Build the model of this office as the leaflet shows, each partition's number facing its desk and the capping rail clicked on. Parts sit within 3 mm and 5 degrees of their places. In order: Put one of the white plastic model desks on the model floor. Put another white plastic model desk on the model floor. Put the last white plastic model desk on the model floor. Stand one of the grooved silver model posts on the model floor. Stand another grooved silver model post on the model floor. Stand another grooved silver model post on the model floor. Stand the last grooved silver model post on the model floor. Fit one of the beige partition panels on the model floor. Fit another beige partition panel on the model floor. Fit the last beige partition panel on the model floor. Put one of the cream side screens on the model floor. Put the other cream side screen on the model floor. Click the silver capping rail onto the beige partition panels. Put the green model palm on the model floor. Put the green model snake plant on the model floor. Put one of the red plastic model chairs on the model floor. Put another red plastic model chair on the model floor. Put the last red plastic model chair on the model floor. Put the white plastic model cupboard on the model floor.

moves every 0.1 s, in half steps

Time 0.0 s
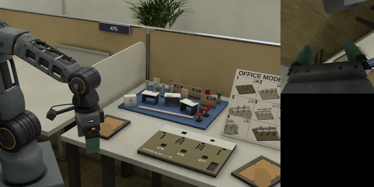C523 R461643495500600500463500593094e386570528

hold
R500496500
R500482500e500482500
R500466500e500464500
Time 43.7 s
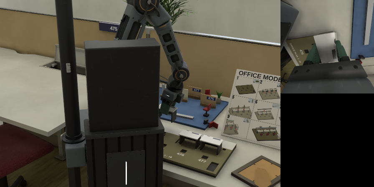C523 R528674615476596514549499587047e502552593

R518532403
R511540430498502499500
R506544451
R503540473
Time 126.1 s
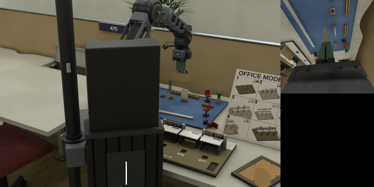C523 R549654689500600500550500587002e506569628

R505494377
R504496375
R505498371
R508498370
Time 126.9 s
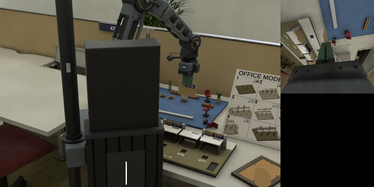C523 R552653636500600500550500587002e497552599

R507504372
R504506375
R508512376
R510516381
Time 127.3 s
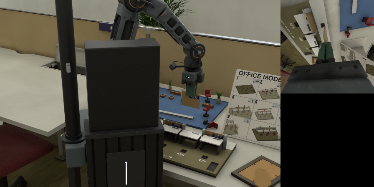C523 R553655610500600501550500586002e493549589

R511522396
R508528412
R506536439
R506540462
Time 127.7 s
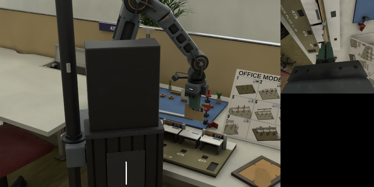C523 R554661594500600500550500586002e495549585

R506538483
R504530495
R502516501
hold
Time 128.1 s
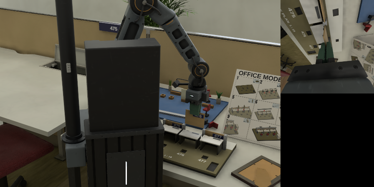C523 R555666593500600500550500587002e501551586

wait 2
R500502500
R499504502
R499506502
R499508502
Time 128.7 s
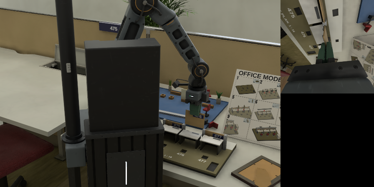C523 R555667593500600500550500587002e501551586

R498510499
R498512499
R500512500
R502512501
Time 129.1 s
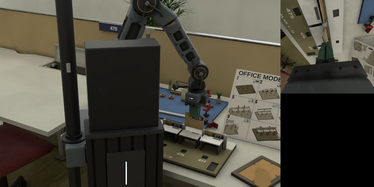C523 R555669593500600500550500587002e503552586

R500512500
R497514501
R499514502
R502512501
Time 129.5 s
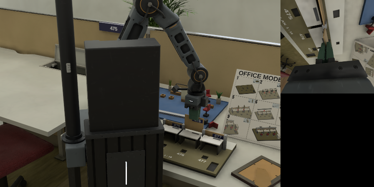C523 R554672594500600500550500587002e506553587

R502512501
R499512502
R499512502
R502510501
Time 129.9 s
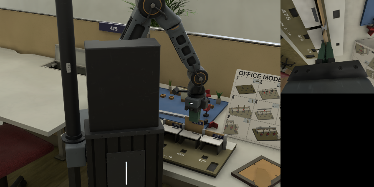C523 R555675594500600500550500587002e508554587

R503510499
R501512498
R498514499
R498512499
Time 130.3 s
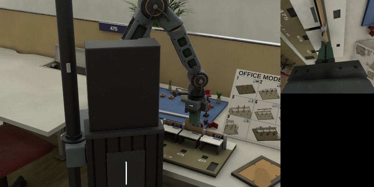C523 R555677594500600500550500587002e510555587

R500512500
R500512500
R500510500
R499510502
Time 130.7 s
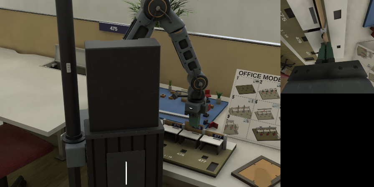C523 R555680594500600500550500587002e512556587

R499512502
R499512502
R500510500
R503510499
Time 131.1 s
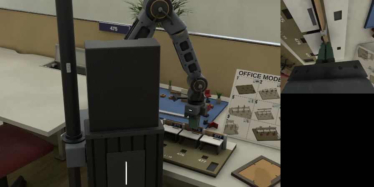C523 R555682594500600500550500587002e514558588

R503510499
R500512500
R498510499
hold
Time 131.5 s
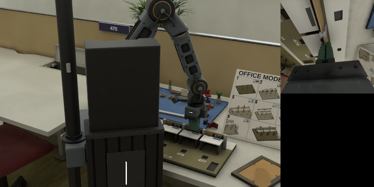C523 R555684594500600500550500587002e516559588

R500500500
hold
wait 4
R500500500500500500514
R500500500500500500513
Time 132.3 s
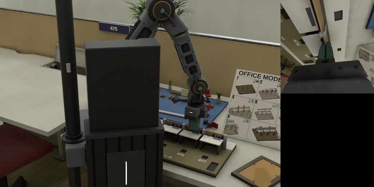C523 R555684594500600500550500587002e516559588

hold
hold
hold
hold
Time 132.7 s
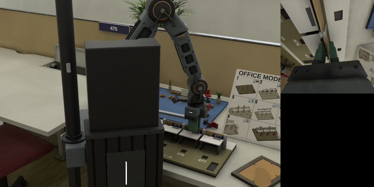C523 R555684594500600500550500587015e516559588

R500496500
R498484499
R499468502
R503454511
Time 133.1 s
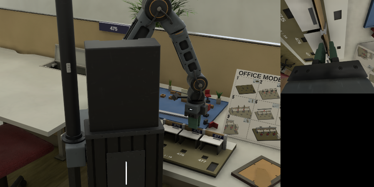C523 R555680594500600500550500587015e513557588

R504448527
R501450553
R497458577
R498468601
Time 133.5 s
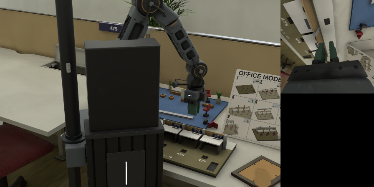C523 R555670606500600499550501587015e505553590

R501480616
R503490625
R504496628
R504498626
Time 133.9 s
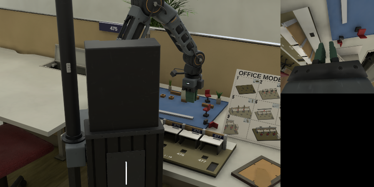C523 R555667632500600499550501587015e505555600

R504502628
R501504631
R500504633
R506502635
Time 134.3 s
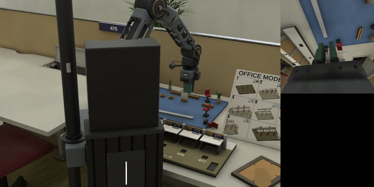C523 R555668659500600499550501587015e509561613

R509502636
R507504631
R503510623
R501520610
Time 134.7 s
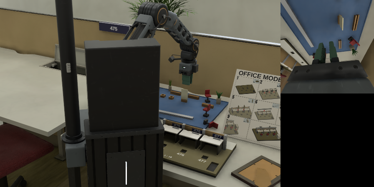C523 R556668685500600499550501587015e512572627

R501530597
R501538574
R501542549
R501540523
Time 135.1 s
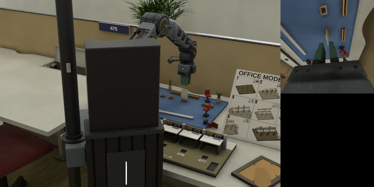C523 R556676699500600499550501587015e514585637

R501532509
R502518501
hold
hold
hold
